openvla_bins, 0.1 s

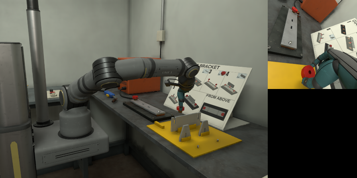R 211 82 871, -2 98 20, 18 -20 96, 17, tips 12 19 104, 13 59 105, 6 38 53. Base. Camera 336, 1 -98 -21

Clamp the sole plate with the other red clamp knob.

122 126 133 128 116 125 5 128 128 128 128 128 128 128 128 128 128 128 128
